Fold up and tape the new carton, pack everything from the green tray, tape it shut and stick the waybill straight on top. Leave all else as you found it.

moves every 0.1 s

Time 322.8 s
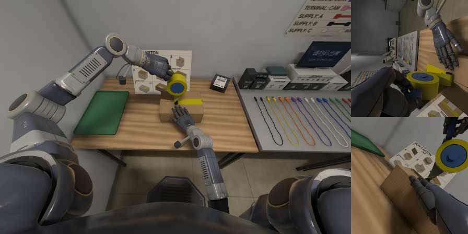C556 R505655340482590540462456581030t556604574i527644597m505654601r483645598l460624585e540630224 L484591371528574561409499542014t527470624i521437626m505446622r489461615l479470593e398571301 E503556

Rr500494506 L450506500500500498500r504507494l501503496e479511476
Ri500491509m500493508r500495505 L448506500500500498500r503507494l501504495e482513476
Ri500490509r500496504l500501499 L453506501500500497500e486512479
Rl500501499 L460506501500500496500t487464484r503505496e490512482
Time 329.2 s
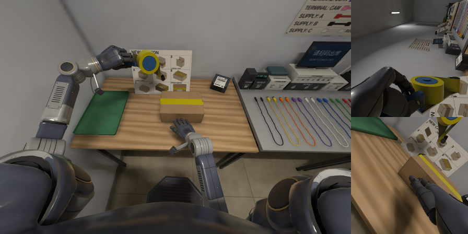C557 R507656318496599510465489593029t556604574i527643598m504653602r482645597l460624584e534626215 L445581385541544580423564504013t529475625i521442625m506451619r490464612l478472591e392597277 E503556

R502518512 L510498506498483476500e518532486
R501508518 L509500504498484476500
R501502520e519512528 L509503501498484476500
R503500523e519510531 L508506499497484477500
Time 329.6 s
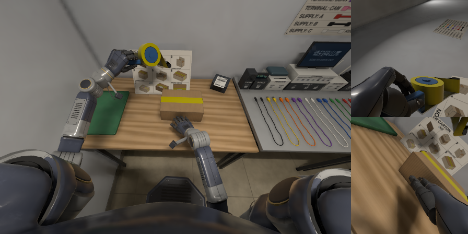C557 R508659327496599509465490593029t556604574i526643596m505653602r483645598l460624584e540630224 L448582388534535587452586485013t529475625i521442625m506452619r491464612l478472591e401611270 E503556

R503501522e514507529 L506507497496485477500
R503501519e498502520 L504508494496485477500
R502500517e480498513 L504511491496486478500
R501498514e477496509 L503513488496486478500
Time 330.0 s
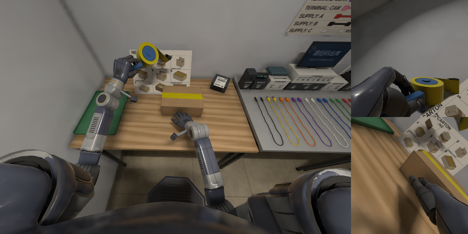C557 R508660335496600509465490593029t556604574i526643596m505653602r483644598l460624584e539632233 L449587385525531592488595471013t529475625i520442625m506452619r491464612l478472591e414623262 E503556

R501498508 L502514486495485478500
R501496498m499501499 L502515484495486479500
R501495488r499501499 L502515483495488481500
R505492483501498498500 L502518479494488481500
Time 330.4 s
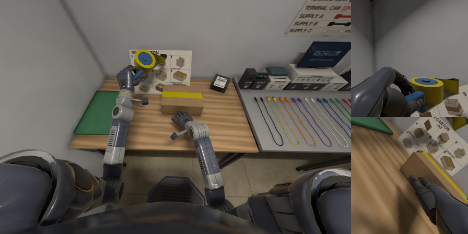C557 R508658333497599510465490593030t556604574i526643596m504654601r482645597l460624584e539632233 L449596379516534593524590463013t529475625i520442625m506452619r491465612l478473590e437632252 E503556

R510487482502493493500m500499501e533505499 L501520474494486480500
R515484482502489488500e526503500 L500522470494485480500
R520482483503486484500 L499521467494485480500
R524483487504484481500 L499522464493485481500
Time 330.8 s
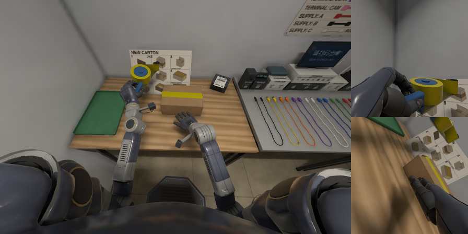C557 R516651327514598516447494585029t556604574i526643596m504653602r482645597l460624584e548633232 L448608366506541591558573463013t529475625i520442625m506452619r491465612l478473590e449633238 E503556

R526486491503483479500 L499523461492486482500r502504496
R527488496503483479500 L500524457492486484500r503506494
R527490502503483480500 L501524454492486486500r504507493
R526490506503483479500 L501520456493488488500
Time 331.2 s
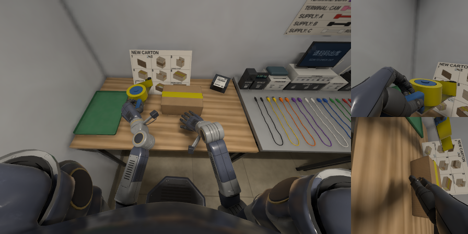C556 R529645328538588528427510568029t556604574i526643596m504653602r482645597l460624584e552633234 L448620346498553585580552470012t529475625i520442625m506452618r492466610l479474589e455629222 E503556

R525489509502483479500 L500514462495491491500r503506495l501502498
R524488512502483480500 L500507475497494495500l500503496
R524487515502484480500 L500501490
R524486516502484479500e538490531 L501498499
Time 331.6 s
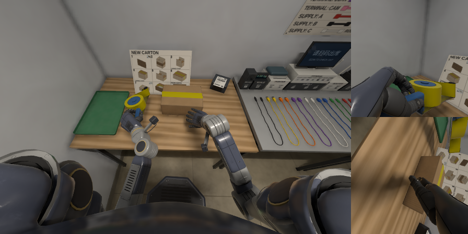C556 R540639335555572543419533549029t556604574i526643596m504653602r482645597l460624584e567632246 L448624337495558581585545473012t530475625i520442625m506452618r492466610l479475587e459625213 E503556

R523482517502484479500
R522479518501484480500 Ll501501498
R521478519501484480500
R520478520501485479500 L500497499502500501500
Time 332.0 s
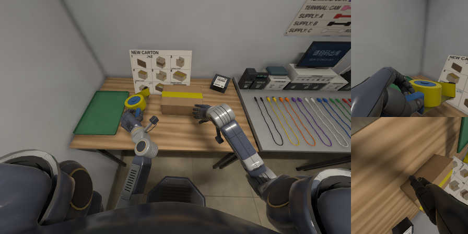C557 R550630344562552559424557530029t556604574i526643596m504653602r482645597l460624584e582625260 L448623337495558582585545473012t530475625i520442625m506452618r492466610l479475587e458625213 E503556

R519478520501485479500
R518478521501485479500
R517478522501485479500
R515478523501485479500
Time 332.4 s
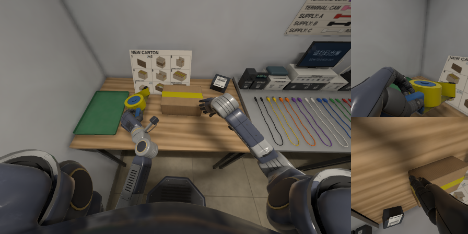C557 R558619355560531574441580515029t556604574i526643596m504653602r482645597l460624584e592615271 L448623337495557582585546474012t530475625i520442625m506452618r492466610l479475587e458625213 E503556

R514479525500486479500
R513481527500486478500
R512483527500486478500
R510485528499487478500
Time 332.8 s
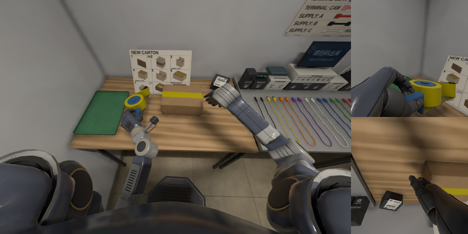C557 R563611368550512586469595505029t556604574i526643596m504653602r482645597l460624584e598604279 L448623337495557582585546474012t530475625i520442625m506452618r492466610l479475587e458625213 E503556

R508488528499487477500
R507491526499488479500
R506494521499490483500
R503496513499494488500
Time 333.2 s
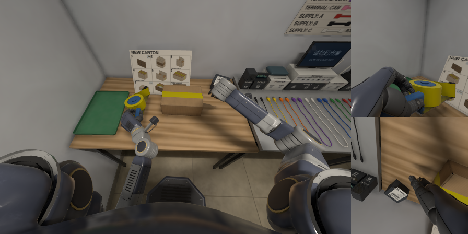C557 R566607379537501593498600500029t556604574i526643596m504653602r482645597l460624584e601595286 L448623337495557582585546474012t530475625i520442625m506452618r492466610l479475587e458625213 E503556

R501498504
hold
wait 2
R500499499
L498498498
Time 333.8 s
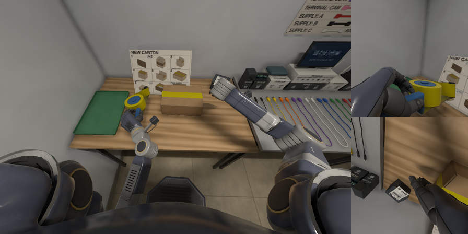C557 R566607380536500593500600500029t556604574i526643596m504653602r482645597l460624584e601593287 L448623337495557582585546474012t530475625i520442625m506452618r492466610l479475587e458625213 E503556

hold
hold
hold
R500497499 L500496499
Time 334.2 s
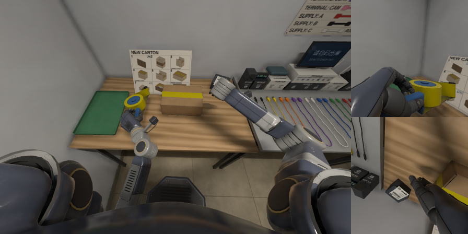C557 R566607380537500593500600500029t556604574i526643596m504653602r482645597l460624584e601593287 L447623337495557582585546474012t530475625i520442625m506452618r492466610l479475587e459625212 E503556

R500490499e501490500 L500490499e499492502
R499482498e501481500 L499481499e499483502
R499478498e500478500 L499476499e499479502
R499478498e500479500 L499477498e500480502
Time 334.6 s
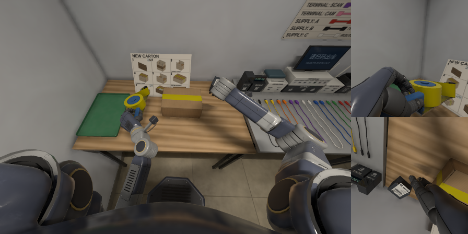C557 R566606380536500593500600500029t556604574i526643596m504653602r482645597l460624584e601594287 L447622337495557582585546474012t530475625i520442625m506452618r492466610l479475586e458626213 E503556

R500482499e500482499 L500482498e500481501
R500490499e500490499 L500490499e500488501
hold
hold
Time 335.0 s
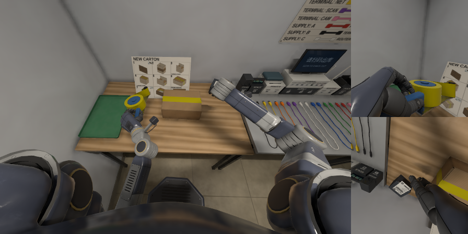C557 R566607380536500593500600500029t556604574i526643596m504653602r482645597l460624584e601593287 L447623337495557582585546474012t530475625i520442625m506452618r492466610l479475586e458625213 E503556

hold
hold
R499499499
B503495498
B511486493
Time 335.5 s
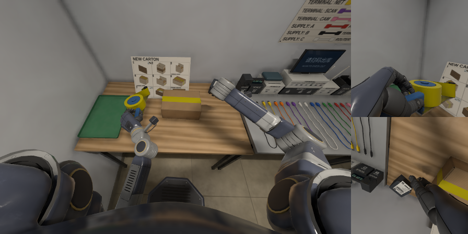C556 R566606380537500593500600500029t556604574i526643596m504653602r482645597l460624584e602593287 L448623337495557582585545474012t530475625i520442625m506452618r492466610l479475586e459625213 E503556

B521474488
B528464484
B532458481
B532457480
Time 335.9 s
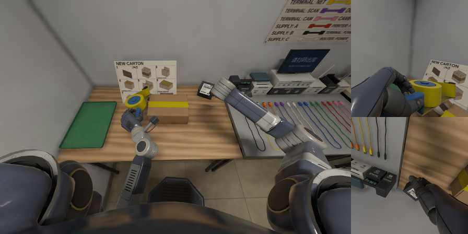C557 R566607380537500593500600500029t556604574i526643596m504653602r482645597l460624584e598593285 L448623337495557582585546473012t530475625i520442625m506452618r492466610l479475586e456625210 E503556

B529461482
L496497495 B524469486
B515481491
B506493496
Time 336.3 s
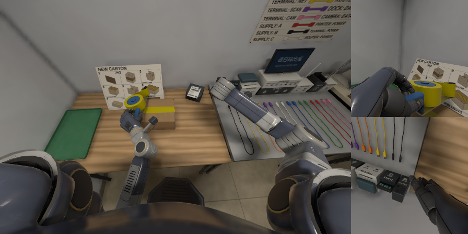C557 R565607379536500593499600500029t556604574i526643596m504653602r482645597l460624584e599593285 L446623336495557582585546474012t530475625i520442625m506452618r492466610l479475586e456624211 E503556

hold
hold
hold
R504501501500500500500
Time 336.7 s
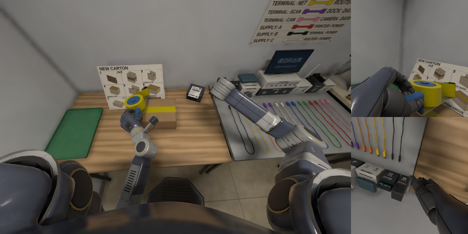C556 R566606380536500593500600500029t556604574i526643596m504653602r482645597l460624584e602593287 L448623337495557582585545474012t530475625i520442625m506452618r492466610l479475586e459625213 E503556

hold
R501500499
hold
hold
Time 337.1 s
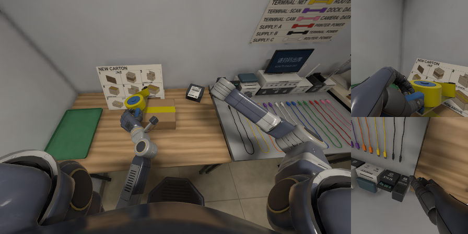C557 R566607379536500593500600500029t556604574i526643596m504653602r482645597l460624584e601593287 L447623337495557582585546474012t530475625i520442625m506452618r492466610l479475586e458625213 E503556

hold
L514501496503497499500
L531502494505494499500
L543502493506492499500
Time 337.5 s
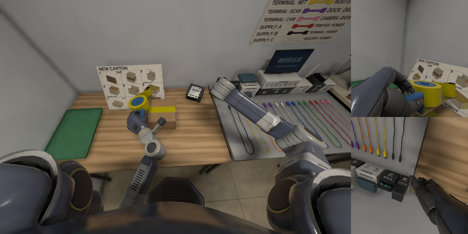C557 R566607380536500593500600500029t556604574i526643596m504653602r482645597l460624584e601593287 L456624336490554584587545481012t530474625i520442625m506452618r492466610l479475586e457626215 E503556

L548502492508492498500e481518546
L541501493508494499500e474518557
L531500496506497500500e471513565
L525500498504498501500e469505579
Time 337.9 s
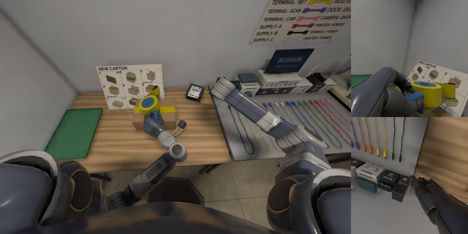C557 R566607380536500593500600500029t556604574i526643596m504653602r482645597l460624584e601593287 L472624334484547587589545492012t530474625i520442625m506452618r492467610l479476586e446633237 E503556

L523500498504498501500e478496581
L527499500505499502500e497492566
L536497504507502503500e516493544
L543496507507505503500l501501498e526494527
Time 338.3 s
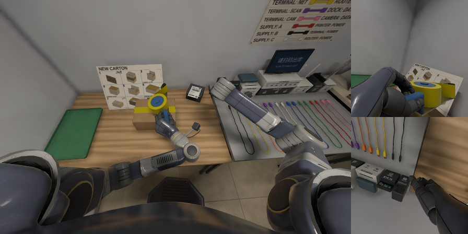C557 R566607379536500593500600500029t556604574i526643596m504653602r482645597l460624584e601593286 L486624336484539591587549495012t530474625i520442625m506452618r492467610l479476586e444631265 E503556

L547497509505509505500l500502497e527495515
L549499509503514507500l500502496e524497507
L547507504499515506500e519499500
L543517498495514504500e517499499
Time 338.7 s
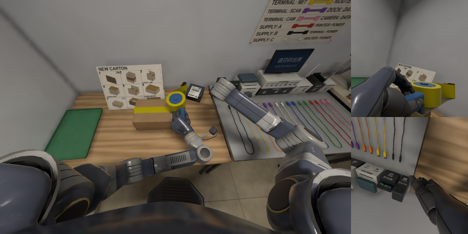C557 R566607379536500593500600500029t556604574i526643596m504653602r482645597l460624584e601593286 L508627339498539592581555479012t530474625i520442625m506452618r492467609l478477584e455629269 E503556

L538529491493511502500l501501499e516497503
L532538486492506501500
L527543484492503500500
L523544484493501499500
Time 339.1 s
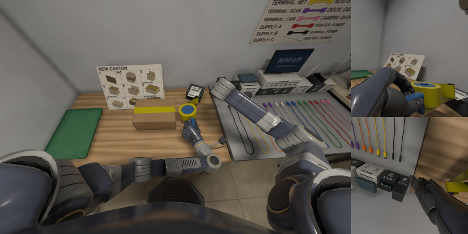C557 R566607379536500593500600500029t556604574i526643596m504653602r482645597l460624584e601593286 L522645334505550586578552466012t530474624i520441625m506452618r492467609l478477584e464627270 E503556

L517539487495500498500
L512532490497500498500l501501498
L506528494498500499500t484463484i499513494m499508494r502504496
L501525498t484464485m499509494r503505495
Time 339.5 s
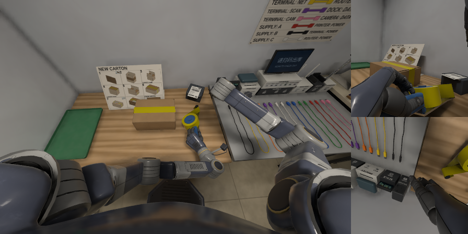C557 R566607379536500593500600500029t556604574i526643596m504653602r482645597l460624584e601593287 L527660331505554584579549464009t531471624i521443624m506451619r493469608l479478582e472625269 E503556

L499520499t483465485r503506494
L498517499m499510493r504507492
L498514500l500501498
L497512500
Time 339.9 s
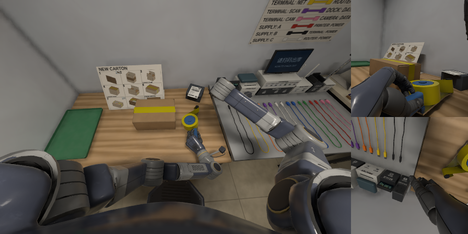C556 R566607380536500593500600500029t556604574i526643596m504653602r482645597l460624584e601593287 L527666331505552585578551464012t529473625i521443624m506450619r492467610l478478582e476624269 E503556

L497509499
L497508500
hold
hold
hold
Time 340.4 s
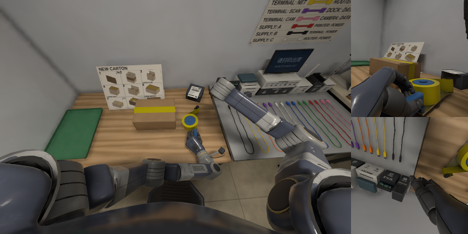C556 R566607380536500593500600500029t556604574i526643596m504653602r482645597l460624584e601593287 L527667331505552586578551464012t528474625i522443624m506451619r492467610l477478581e477624268 E503556

Rt502499501i500499502
Rt517483510i499492510m500495505r501498502
Rt522455528i497483517m500481515r502490510l501498503
Rt503427543i495468524m500470520r503483515l505491510
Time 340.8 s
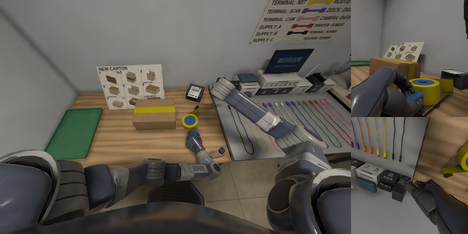C556 R566607380536500593500600500043t576578591i524632609m504641613r483639603l461623586e601593287 L527667331505552586578551465012t528474625i522443624m506451619r492467610l477478581e477624268 E503556

Rt462410542i496475517m500465516r504468520l508488512
Rt441423524i498479511m500474509r504474514l509487512
Rt452454506m500484503r503481509l506493506
Rt476479497m500492501r501492503l504494504
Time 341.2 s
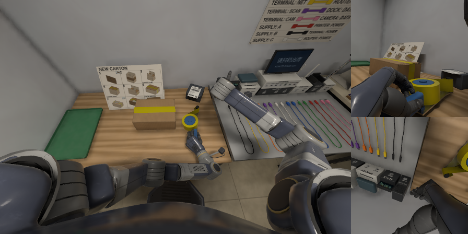C556 R566607380536500593500600500096t521492625i521606624m504609625r488610621l470608599e601593287 L527667331505552586578551465012t528474625i522443624m506451619r492467610l477478581e477624268 E503556

Rt490492497
Rt496508500i500493501m500491500r500491500l501492505 L498505500496500500500t495478494i499507498m499505497r503505495l501501499
Rt498516501i500488501m500488500r500487500l501490505 L498504500496500503500t499498500i500501500m500501500r500501500l501500500
Rt499516501i500489500m500488500r500488500l500490505 L498503500496499504500t500502500i500499500m500499500r499499500l500499501
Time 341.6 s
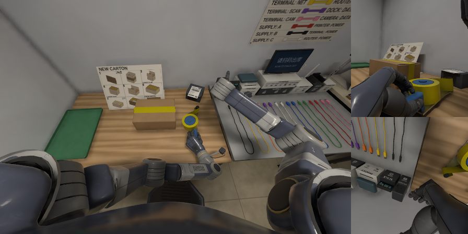C556 R566607380536500593500600500081t515500624i521595627m504598625r488598621l472596606e601593287 L528667331504553585576553464013t530475625i522443624m506451619r492467611l477478582e478624268 E503556

Rt500513500i500493499m500488500r500488500l501490504 L499502500497499504500t499503500i500497500m501497500r499497501l499498501
Rt500512500i500492499m500488500r500487500l500490502 L498501500497499504500t499503499i500495500m501495500r499497499e502497504
Rt500513500i500488500m500488500r500488500l500488501 L498499500t496504499i500491501m501490502r496487503l500488511
Rt500512500i500488500m500488500r500488500l500491500 L498496500t490509499i500483501m500485504r495469508l501461525
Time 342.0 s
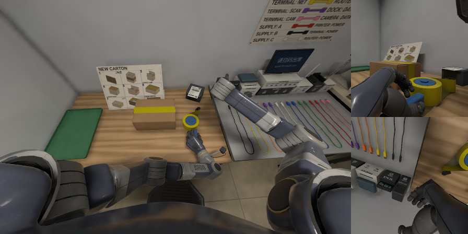C557 R565607379536500593500600500053t515515624i521584625m504583625r488583621l473581611e601593287 L527667331500555583574556463027t528481624i522436624m507443620r489458612l479471588e479623269 E503556

Rt500510500i500488500m500488500r500488500 L499493499500500498500t488515499i500479501m499477505r496464510l499448525
Rt500507500i500488500m500488500r500489500l500493499 L499487498500500497500t486513499i499485501m499483504r499468507l495456515
Rt500505499i500496500m500498500r500496500l500496499 L498479498500500496500t492506499m498484502r500486503l496478504
Rt500499500i500498500m500498500r500498500l500500499 L498473499500500496500t498498500i499497500m498491501r501491501l497490500
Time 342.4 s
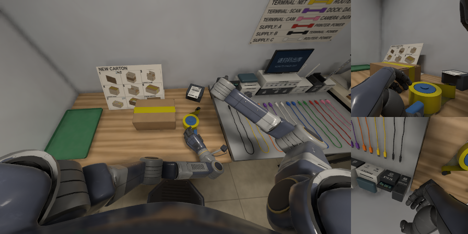C557 R566607379536500593500600500033t515524624i521573625m504573625r488572621l473574609e601593287 L527660330503555583577552463060t513494623i521418625m505421625r486422621l475422610e475624270 E503556

Rt500505499i500496499m500498499r500498500l500497500 L498468500501500496500t501496501i500499500r501494500l498494500
Rt502519495i499487497m500492498 L497470505502503496500l498494499
Rt500501500i500499500m500499500 L496477515504508498500l498495500e478505505
Rt501511497i500494499m500496499l500499500 L493482526506514501500m500499500e469507504
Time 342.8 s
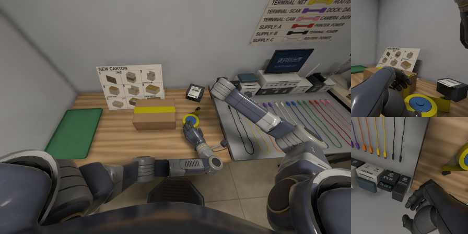C557 R566607380536500593500600500020t516532622i521567624m504569624r488570621l473572609e601593287 L526649335512552584575550458058t515490624i521417625m504417625r487416621l473415609e467627271 E503556

Rt499489503i500505502m500502501 L490481536508519502500t500499500l499498500
L488479539509522503500
Ri500504501m500502501 L486480538510523504500
L484483536511524505500
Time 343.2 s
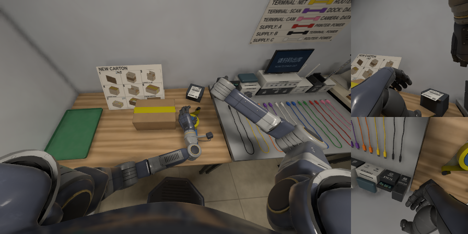C557 R566607379536500593500600500029t515525624i521569626m504569625r488570621l472572609e601593286 L522640353537543582556561443058t515490624i521417625m504417625r487416621l472414609e449631265 E503556

Rt500499500 L480487532511524506500
L477492527510522507500
L476496520508518507500
L477498514506515507500
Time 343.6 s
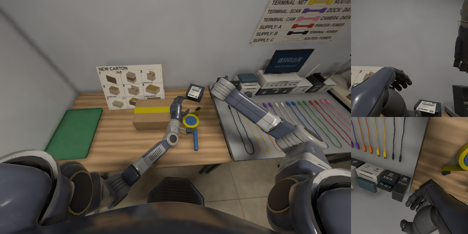C557 R566607379536500593500600500030t515524624i521569625m504570625r488570621l472572609e601593287 L513636363556537574530573439058t515490624i521417625m504417625r487416621l472414609e442633252 E503556

L476499512505514507500
L475499509503512508500
L473498507502510508500e473495508
L473498505503510508500e464491514
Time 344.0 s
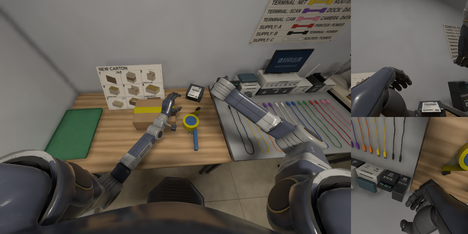C557 R566607379536500593500600500030t515524624i521569625m504570625r488570621l472572609e601593287 L503635367564542565510579439058t515490624i521417625m504417625r487416621l472414609e434632252 E503556

L468497504503511509500e450483520
L457495501502512513500e432470524
R495503500 L448493498500513516500e423456523
R485513504499500500500 L446493493498513517500e426443520
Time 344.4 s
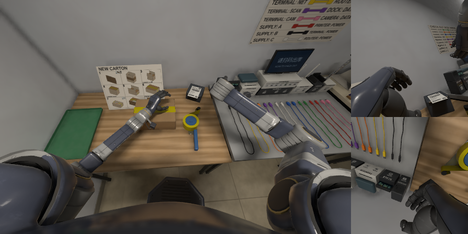C557 R564608380536500593500600500030t515524624i521569625m504570625r488570621l472572609e601593287 L484634366565554554482579441058t515490624i521417625m504417625r487416621l472414609e407619260 E503556

R474524508498501501500 L447492489497512517500
R464533512498501501500 L448493486496511517500
R457538513497501501500 L449492484495511517500
R453537512496501502500 L450490483495511517500
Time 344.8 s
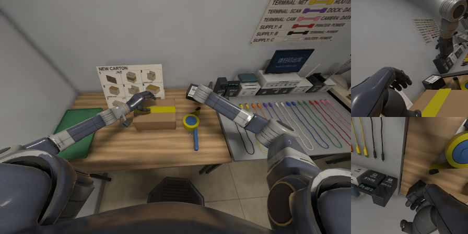C557 R548623385538504592499600496030t515524624i521569625m504570625r488570621l472572609e589597295 L460632359555574539453566441058t515490624i521417625m504417625r487416621l472414609e382588264 E503556

R452535512497501502500 L452489482495511517500
R453536513497500502500 L454490480494512516500
R460536513497500502500 L455490480494512516500
R473534509 L454489482494512516500
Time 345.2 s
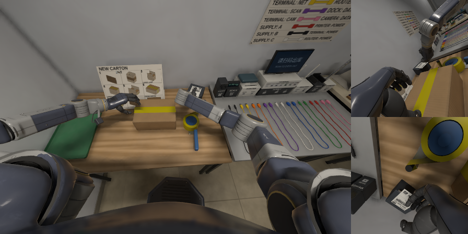C557 R529639391539509592497600492030t515524624i521569625m504570625r488570621l472572609e569598302 L438630350540589524430546446058t515490624i521417625m504417625r487416621l472414609e376557265 E503556

R485527504498500501500 L454488483494513516500
R495513501 L456488482494514516500
R500503499 L460489483495513515500e506474501
L467490486496512512500e502489497
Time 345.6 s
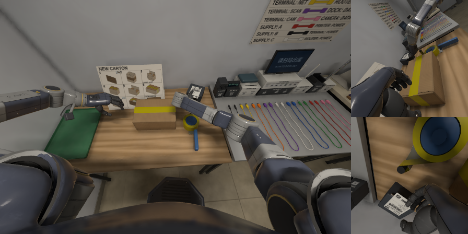C557 R526645392539510591496599490030t515524624i521569625m504570625r488570621l472572609e562599303 L417626341521597510413523457058t515490624i521417625m504417625r487416621l472414609e378540265 E503556

L477492490497509508500e500498498
L490495495e500500500
Le500502502
hold
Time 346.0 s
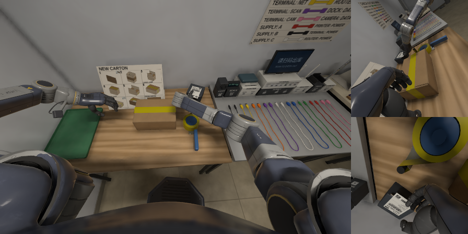C557 R526645392539511591496599490030t515524624i521569625m504570625r488570621l472572609e563599303 L412625339517598507409518462058t515490624i521417625m504417625r487416621l472414609e378539263 E503556

hold
hold
L502499499500500501500
R502499499 L503499500
